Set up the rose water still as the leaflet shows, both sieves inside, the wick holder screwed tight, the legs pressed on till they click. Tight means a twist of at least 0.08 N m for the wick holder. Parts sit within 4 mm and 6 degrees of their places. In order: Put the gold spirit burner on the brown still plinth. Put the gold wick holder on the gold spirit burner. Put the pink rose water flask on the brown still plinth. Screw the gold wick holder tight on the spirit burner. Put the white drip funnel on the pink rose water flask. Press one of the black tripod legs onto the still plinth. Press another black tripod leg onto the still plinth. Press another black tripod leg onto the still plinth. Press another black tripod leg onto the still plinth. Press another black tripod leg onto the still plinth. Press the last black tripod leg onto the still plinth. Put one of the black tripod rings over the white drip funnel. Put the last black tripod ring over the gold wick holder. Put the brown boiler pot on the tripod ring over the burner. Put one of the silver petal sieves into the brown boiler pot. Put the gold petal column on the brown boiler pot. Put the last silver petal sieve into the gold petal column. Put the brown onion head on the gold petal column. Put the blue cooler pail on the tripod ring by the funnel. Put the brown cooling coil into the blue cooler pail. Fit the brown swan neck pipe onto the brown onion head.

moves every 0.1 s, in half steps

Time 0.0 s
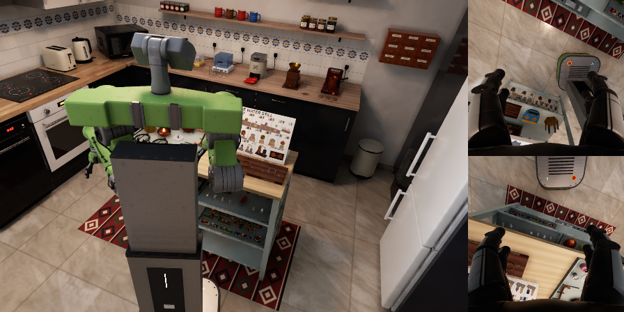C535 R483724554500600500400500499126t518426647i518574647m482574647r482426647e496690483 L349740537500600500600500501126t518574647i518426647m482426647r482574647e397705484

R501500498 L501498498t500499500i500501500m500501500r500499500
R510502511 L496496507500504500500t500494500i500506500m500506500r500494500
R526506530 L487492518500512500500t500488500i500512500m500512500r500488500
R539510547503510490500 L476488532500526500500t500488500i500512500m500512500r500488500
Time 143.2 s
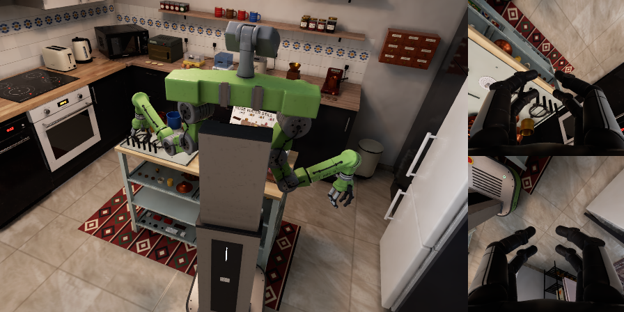C535 R644749517503600491596500528031t518476647i518523646m482524647r482476646e572711512 L377728601488599505409491459025t518521647i518479647m482479647r482520647e439699555

L388510434510438503500
L389510432510438503500
L392508432509436505500
L393508433507434504500
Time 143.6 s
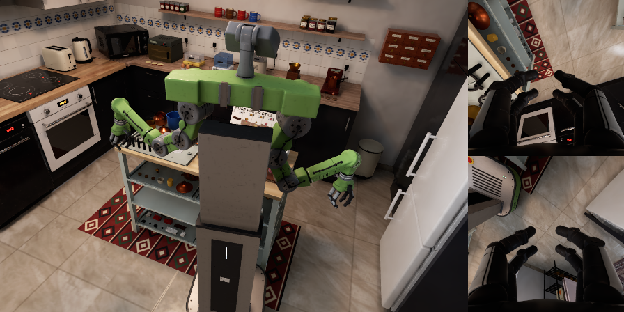C535 R644749517503600491596500528031t518476647i518523646m482524647r482476646e572711512 L353730587485599505436494423025t518521647i518479647m482479647r482520647e427698552

L399508436509432505500
L407508441509430505500
L417508447509434505500
L424506451507450504500
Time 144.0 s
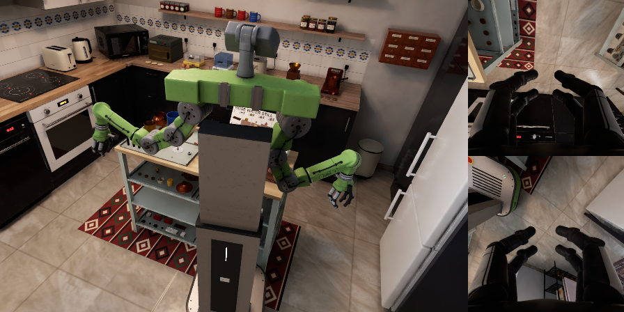C535 R644749517503600491596500528031t518476647i518523646m482524647r482476646e572711512 L333732574482598502480498402025t518521647i518479647m482479647r482520647e415692549

L429506455505470503500
L441504462
L457502474
L478502489
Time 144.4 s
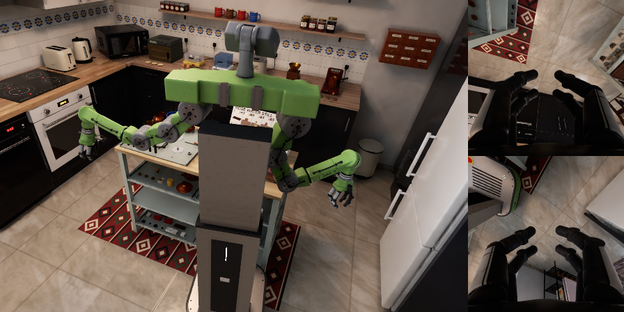C535 R644749517503600491596500528031t518476647i518523646m482524647r482476646e573711512 L320733566481598502493500400025t518521647i518479647m482479647r482520647e407685546

L495500497
L505500503499500502500
L505498503
B500501499
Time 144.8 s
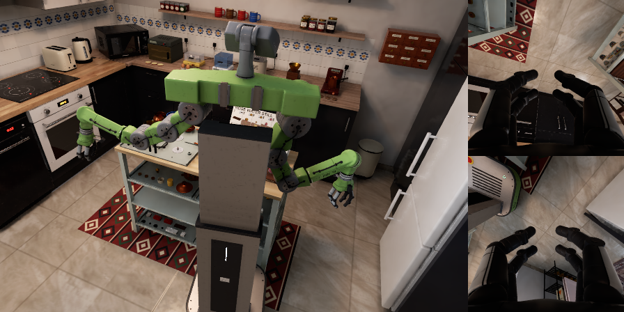C535 R644749517503600491596500528031t518476647i518523646m482524647r482476646e573711512 L319733565480598501493500400025t518521647i518479647m482479647r482520647e406685546

B500505492
B500512478
B500522462
B501530447
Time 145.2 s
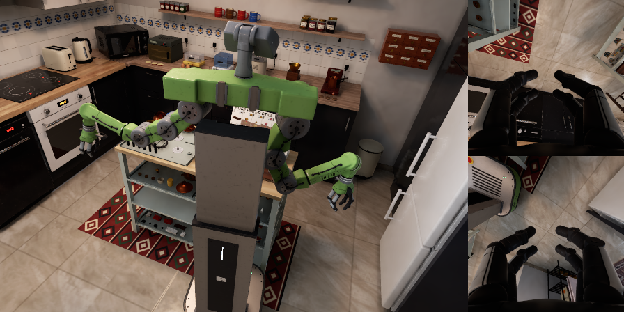C535 R641749510502600490597500523031t518476647i518523646m482524647r482476646e568711509 L320732576480598503487500401025t518521647i518479647m482479647r482520647e404685553

B502537437
B502541429
B501543426
B501543426
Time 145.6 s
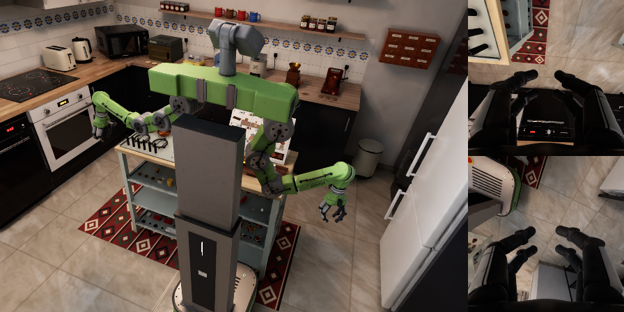C535 R624749489500600490600500503031t518476647i518523646m482524647r482476646e553711503 L322732618481598507468500405025t518521647i518479647m482479647r482520647e401684578

B501540432
B501535440
B500528452
B500520466
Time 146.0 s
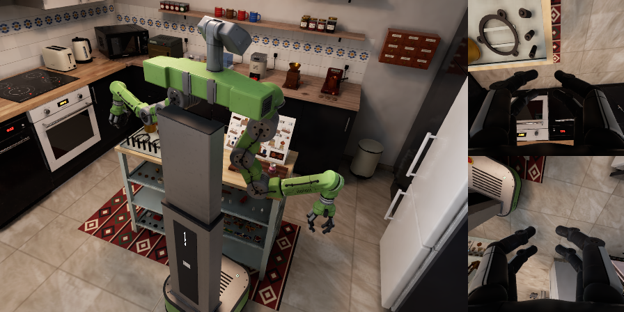C535 R608750474498599490599500486031t518476647i518523646m482524647r482476646e538711500 L333732654482598509452499412025t518521647i518479647m482479647r482520647e402684600

B500510482
hold
hold
hold
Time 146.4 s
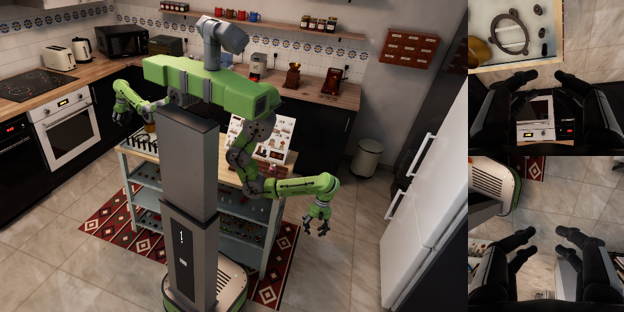C535 R603749471498600491598500482031t518476647i518523646m482524647r482476646e535711500 L334732659483598510449500414025t518521647i518479647m482479647r482520647e401683604

hold
hold
hold
hold
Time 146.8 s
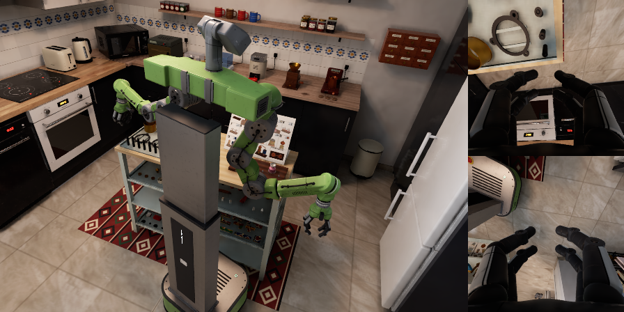C535 R604750471498600490598500482031t518476647i518523646m482524647r482476646e534711500 L335732659483598510449500414025t518521647i518479647m482479647r482520647e401683604

hold
hold
hold
L500506504
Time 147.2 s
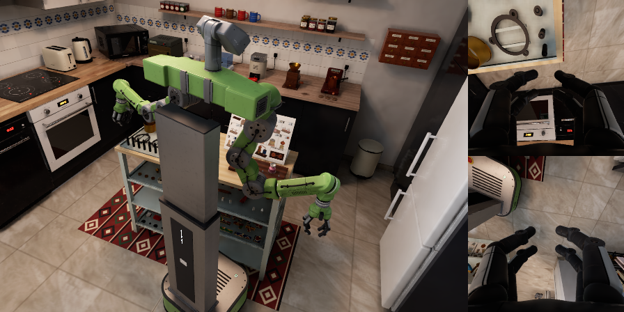C535 R604749471498600490598500482031t518476647i518523646m482524647r482476646e534711500 L335732659483598510449500414025t518521647i518479647m482479647r482520647e401683604

R500510504e504510498 L499516506e501520491
R498522503e504522498 L497528505e501532491
R498528503e504530498 L497532505e501536491
R500518504e505520499 L497522505e502528489
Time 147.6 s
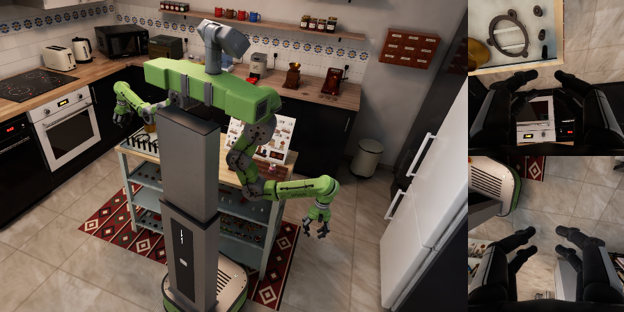C535 R604753471498600490598500482031t518476647i518523646m482524647r482476646e534714500 L335736659483598510449500414025t518521647i518479647m482479647r482520647e401687604

hold
hold
R499502502
L497506505
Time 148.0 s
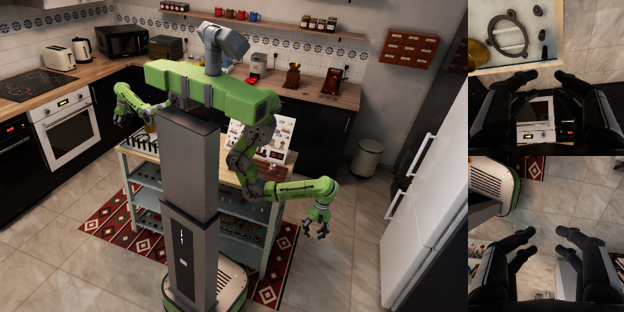C535 R604754471498600490598500482031t518476647i518523646m482524647r482476646e534715500 L335736659483598510449500414025t518521647i518479647m482479647r482520647e401688604

hold
L490510505499492502500
L479518504501482503500
L484532504500472507500
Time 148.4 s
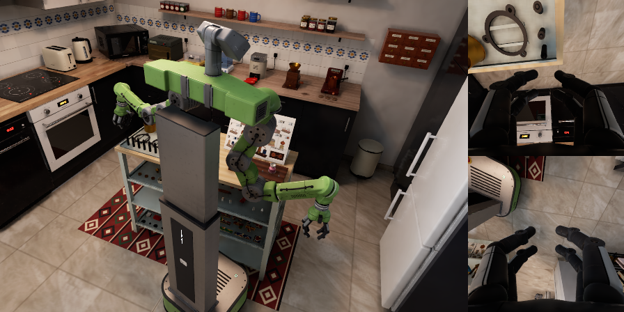C535 R604754471498600490598500482031t518476647i518523646m482524647r482476646e534715500 L333738659481598509454500411025t518521647i518479647m482479647r482520647e401687605

L500546504502466513500
L513554506503470514500
L513550506505480510500
L507536504504490505500
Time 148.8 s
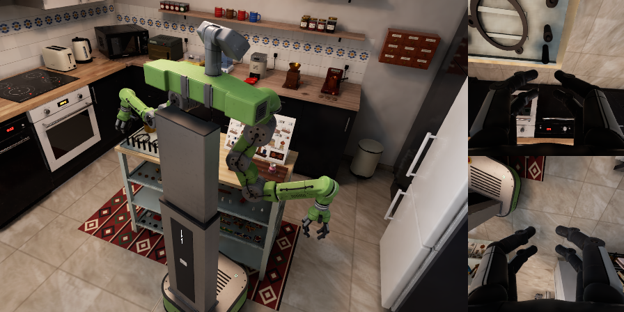C535 R604754471498600490598500482031t518476647i518523646m482524647r482476646e534715500 L334747659472596507473499404025t518521647i518479647m482479647r482520647e406693604

L500520504
hold
hold
L498506503
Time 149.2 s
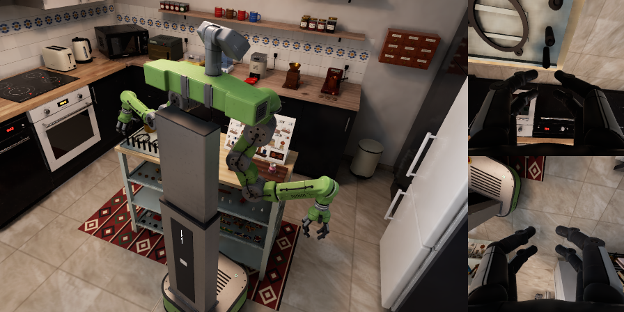C535 R603754471498600490598500482031t518476647i518523646m482524647r482476646e534715500 L335748659472596507474500403025t518521647i518479647m482479647r482520647e406694603

hold
L500510504
L500526504
L500546504
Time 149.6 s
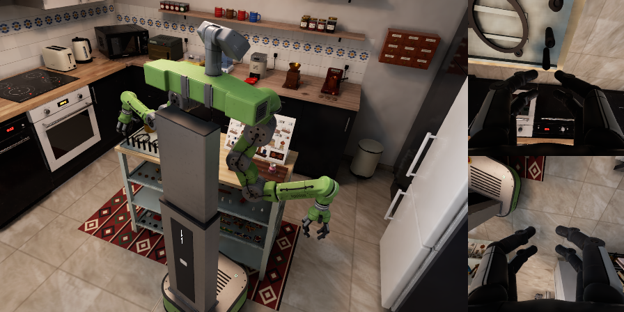C535 R604754471498600490598500482031t518476647i518523646m482524647r482476646e534715500 L335750659472596507474500403025t518521647i518479647m482479647r482520647e407694603

L497550505
L497544505
L497526505
hold
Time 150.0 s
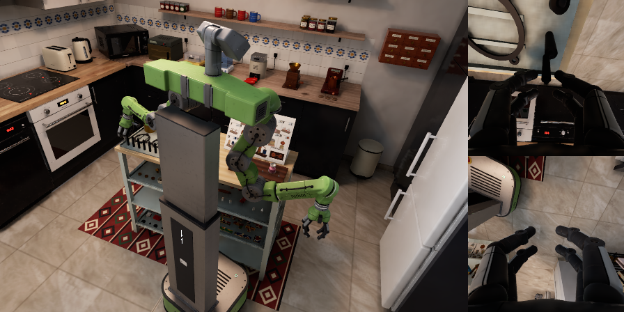C535 R603754471498600490598500482031t518476647i518523646m482524647r482476646e534715500 L335758659472596507474500403025t518521647i518479647m482479647r482520647e407694603

hold
Lt500496500i500503500m500503500r500497500
Lt500495500i500505500m500505500r500495500
Lt500495500i500505500m500505500r500495500
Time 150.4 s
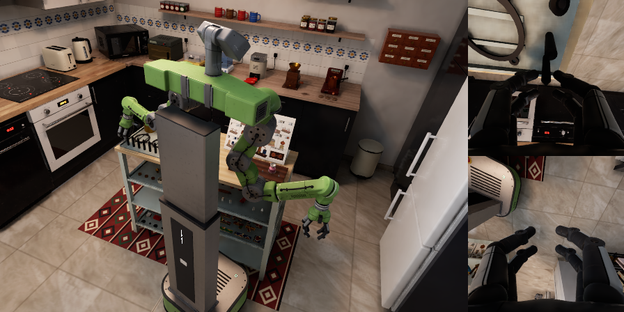C535 R604754471498600490598500482031t518476647i518523646m482524647r482476646e534715500 L335758659472596507474500403021t518518647i518481647m482481647r482518647e407694603

Lt500495500i500505500m500505500r500495500
Lt500495500i500505500m500505500r500495500
Lt500495500i500505500m500505500r500495500
Lt500500499i500501500m500505500r500495500
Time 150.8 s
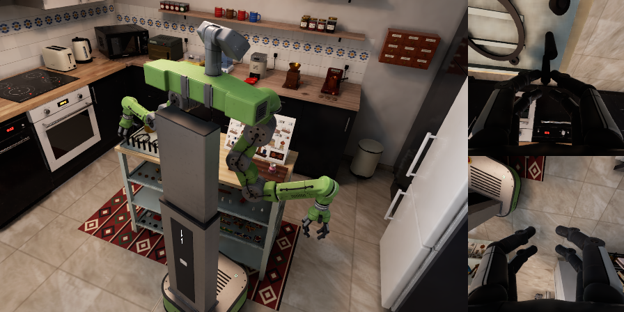C535 R604754471498600490598500482031t518476647i518523646m482524647r482476646e534715500 L335758659472596507474500403012t518513647i518485647m482487647r482512647e407694603

Lt500501499m500505500r500495500
Lm500505500r500495500
Lm500505500r500495500
Lt500499500i500504499m500502499r500498499
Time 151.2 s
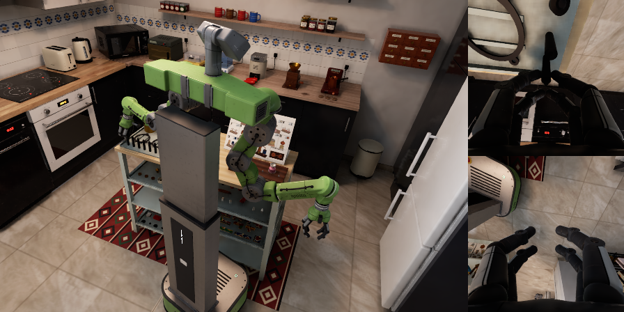C535 R604754471498600490598500482031t518476647i518523646m482524647r482476646e534715500 L335758659472596507474500403014t518515646i518485647m482492647r482507647e407694603

Lt500487494i500521491m500518490r500482490
Lt500476487i500535479m500532478r500468478
Lt500470482i500541472m500538471r500462470
Lr500463472
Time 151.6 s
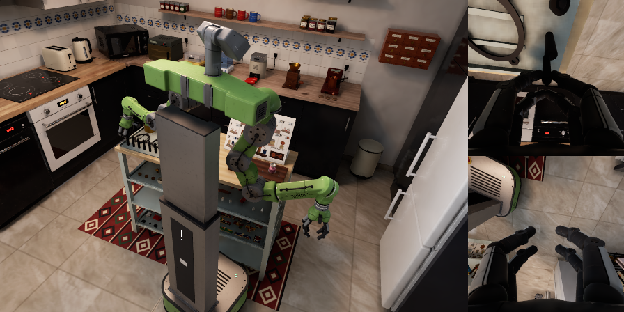C535 R604754471498600490598500482031t518476647i518523646m482524647r482476646e534715500 L335758659472596507474500403008t518513645i518488646m482495645r482504645e407694603

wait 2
Lt500472484
hold
L494506506
L493506508
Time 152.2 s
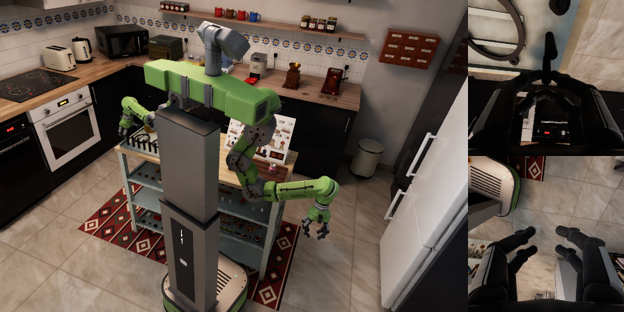C535 R604754471498600490598500482031t518476647i518523646m482524647r482476646e534715500 L335758659472596507474500403008t518512645i518488646m482495645r482504645e407694603

L493506508500500500500
hold
hold
hold
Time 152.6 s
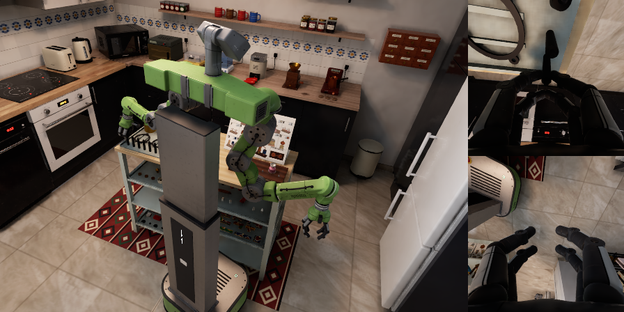C535 R604754471498600490598500482031t518476647i518523646m482524647r482476646e534715500 L334758660472596508474500403008t518512645i518488646m482495645r482504645e406694603

L497486505
L497464505
L500436507
L508416510
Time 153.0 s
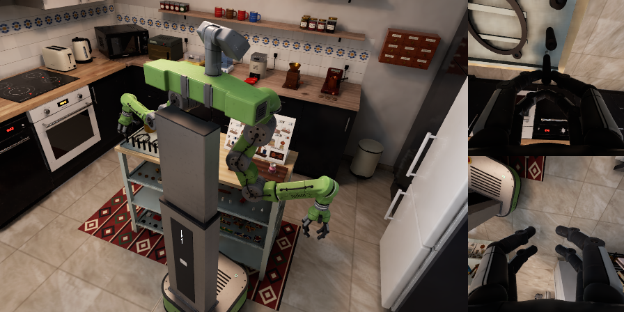C535 R603754471498600490598500482031t518476647i518523646m482524647r482476646e534715500 L334751660471596508474500403008t518512645i518488646m482495645r482504645e407694603

L524398519
L540394527498502499500
L559398538500510500500
L573408545502520501500
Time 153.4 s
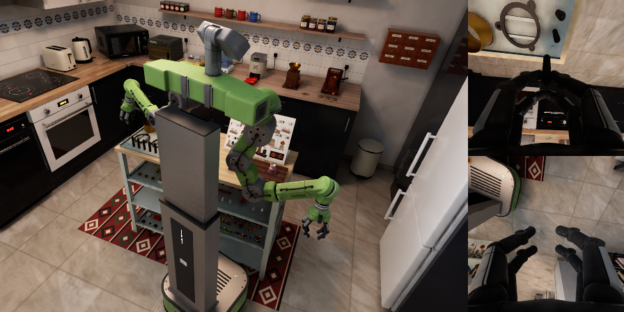C535 R604754471498600490598500482031t518476647i518523646m482524647r482476646e534715500 L342729664471595509472501404008t518512645i518488646m482495645r482504645e409692606

L587424553503530499500
L594436557503534499500
L602450560503536499500
L608460561503534499500
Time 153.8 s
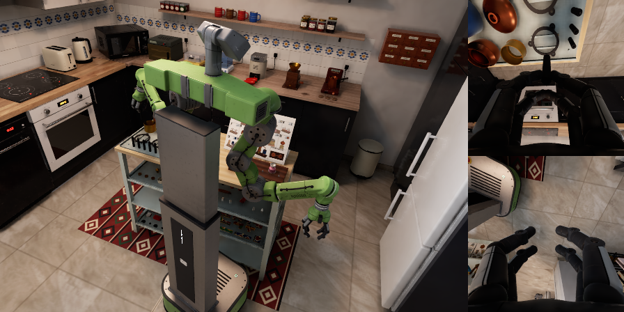C535 R604754471498600490598500482031t518476647i518523646m482524647r482476646e534715500 L362714674473595519451503413008t518512645i518488646m482495645r482504645e417692609

L612470559504534500500
L615476554504532500500
L619482542502532501500
L625484534502532501500
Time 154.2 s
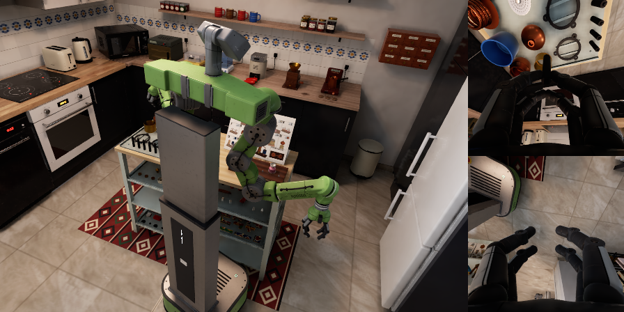C535 R604754471498600490598500482031t518476647i518523646m482524647r482476646e534715500 L386707684477594527432505427008t518512645i518488646m482495645r482504645e427693612

L627490521504530500500
L628496510503528499500
L627500500500528500500
Re507502497 L626502493500528500500e558508463
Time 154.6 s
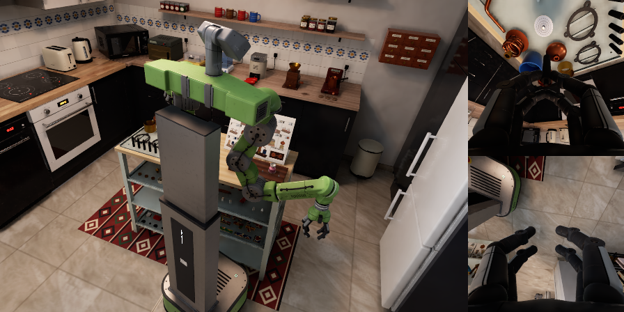C535 R604754471498600490598500482031t518476647i518523646m482524647r482476646e534715500 L412705686482593533419505442008t518512645i518488646m482495645r482504645e438696610

L626508485497526501500
L626510478496524500500
L624514473496524500500
L623514467496524500500
